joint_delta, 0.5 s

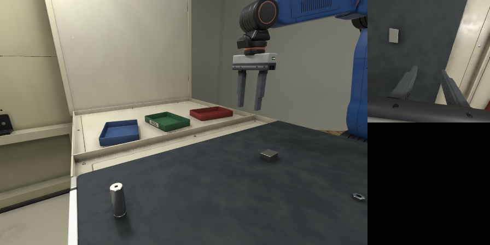R joints 63 8 93 0 79 -23, 551 -613 839, 0 0 -100, -63 -78 0, 56. Camera 1192 -685 970, -92 -24 -30, -25 97 -2

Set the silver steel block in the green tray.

R399525491504487593500
